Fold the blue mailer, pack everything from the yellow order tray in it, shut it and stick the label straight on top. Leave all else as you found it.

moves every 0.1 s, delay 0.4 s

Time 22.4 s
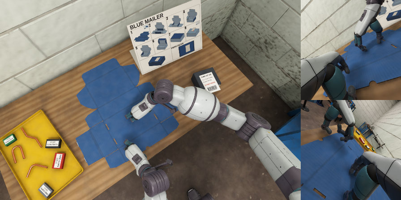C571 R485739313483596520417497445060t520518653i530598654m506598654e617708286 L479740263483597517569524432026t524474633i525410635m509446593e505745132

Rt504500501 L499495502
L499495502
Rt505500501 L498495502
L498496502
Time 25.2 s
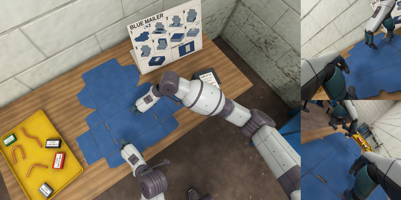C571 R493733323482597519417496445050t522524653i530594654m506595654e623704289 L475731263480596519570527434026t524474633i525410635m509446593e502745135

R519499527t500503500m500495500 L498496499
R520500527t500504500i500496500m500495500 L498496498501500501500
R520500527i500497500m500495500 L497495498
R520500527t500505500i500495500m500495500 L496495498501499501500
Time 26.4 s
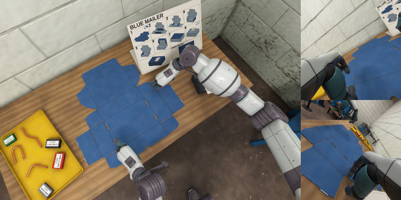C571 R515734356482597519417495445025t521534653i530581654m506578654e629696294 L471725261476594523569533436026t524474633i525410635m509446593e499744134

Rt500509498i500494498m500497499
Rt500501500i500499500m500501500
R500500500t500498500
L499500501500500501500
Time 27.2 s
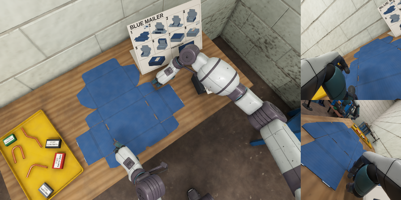C571 R516737359482597519417496445016t522541653i530577654m506578654e628696294 L469723260475594523569534437026t524474633i525410635m509446593e499744134

L484492516504501507500e492498505
L482491519506502509500
L480489522506502511500
L478486524507503512500e486496506
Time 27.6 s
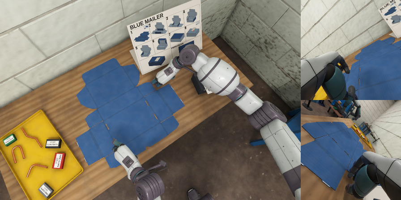C571 R516737359482597519417496445020t522538653i530578655m506579654e628696294 L466722264470592526567540437026t524474633i525410635m509446593e496743136

L477485526507504513500
L476484528508504515500e484495506
L476481529508505517500e482494507
L477480530507507518500e480493507
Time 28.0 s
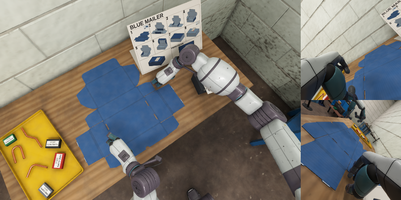C571 R516737359482597519417496445020t522538653i530578655m506579654e628696294 L457717273458585533559553439026t524474633i525410635m509446593e491742139

L478479531507508519500
L479479532507509520500e478490507
L481480532506511521500e478489508
L483481532504512521500
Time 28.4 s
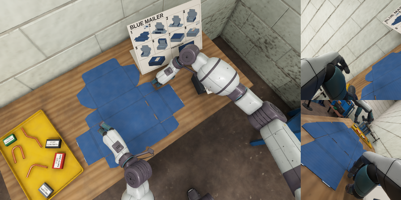C571 R516737359482597519417496445020t522538653i530578655m506579654e628696294 L446708286443569544541570442026t524474633i525410635m509446593e483739142

L485484531502513521500e475487508
L487487530501514522500
L489491529500515522500
L489496527498515522500
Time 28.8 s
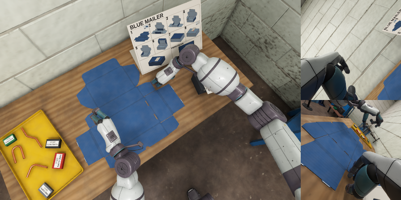C571 R516737359482597519417496445020t522538653i530578655m506579654e628696294 L438698300433547558510583445026t524474633i525410635m509446593e472734146

L489502525495516521500
L488508522493516520500
L487512518491516519500
L490516515489517517500e471477506
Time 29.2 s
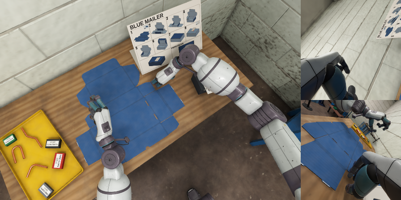C571 R516737359482597519417496445020t522538653i530578655m506579654e628696294 L433693312433527569477581446026t524474633i525410635m509446593e465730150

L497515513487520511500e468473507
L506515511485522504500
L508514506483522500500e465466509
L505516499480520499500e468466509
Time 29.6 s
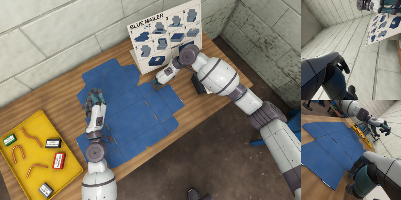C571 R516737359482597519417496445020t522538653i530578655m506579654e628696294 L428696323445515582439561449026t524474633i525410635m509446593e453721155

L499519492478517498500
L493518486476514498500e472465506
L487518481475511498500
L482517477475508498500e478468505
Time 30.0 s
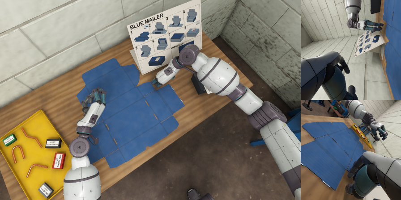C571 R516737359482597519417496445020t522538653i530578655m506579654e628697294 L431703327470530591421546459026t524474633i525410635m509446593e440708158

L478515474475506498500
L477512472476504498500
L474509470477501498500
L474507470478499499500
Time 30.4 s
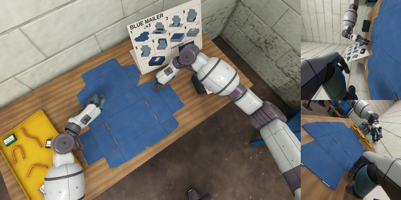C571 R516737359482597519417496445020t522538653i530578655m506579654e628696294 L429711322486556582415535461026t524474633i525410635m509446593e431698160

L475505471480498499500
L478503473482498499500
L479501475484498500500
L482499478487497500500
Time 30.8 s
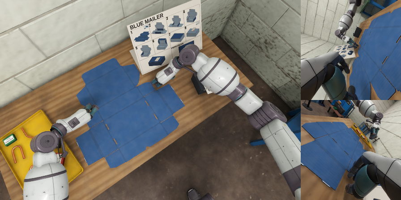C571 R516737359482597519417496445020t522538653i530578655m506579654e628696294 L419717309491580559413523456026t524474633i525410635m509446593e424686160

L485499482489497500500
L488500486491498500500
L492499491494499500500
L496499495497499500500
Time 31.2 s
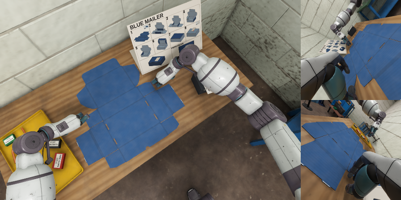C571 R516737359482597519417496445020t522538653i530578655m506579654e628696294 L409719296490592537415511449026t524474633i525410635m509446593e419677160

hold
hold
hold
hold
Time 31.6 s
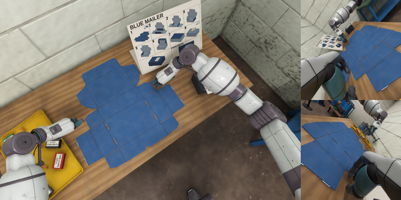C571 R516737359482597519417496445020t522538653i530578655m506579654e628696294 L404719290489596525416505445026t524474633i525410635m509446593e417673160

hold
Lt501503505i499495507m499500506
Lt500514516i500482517m498494528
Lt500527519i502469518m497465553
Lt500533513i504469510m499436553
Lt498525504i504482502m502436533
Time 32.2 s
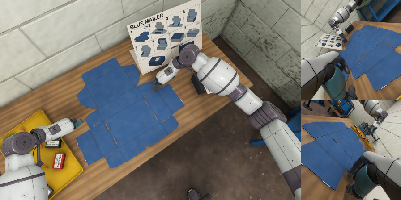C571 R516737359482597519417496445020t522538653i530578655m506579654e628696294 L403719289489597524417504445026t524474634i525410636m509446593e417673159

Lt498513499i503493499m499456509
Lt497506498m499479500
Lt499503499
hold
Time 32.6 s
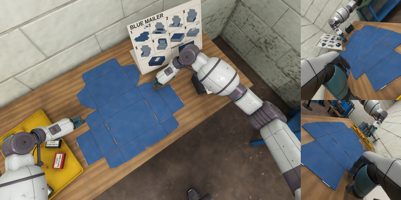C571 R516737359482597519417496445020t522538653i530578655m506579654e628696294 L403719289489597524417504445096t524505653i527374654m507402652e417673159

Lt500496501i500502500m500502500
L500503500i500501500m500501500
R500501500 L501506500t500489502i500503501m500503500
L501507500t499496501i500503501
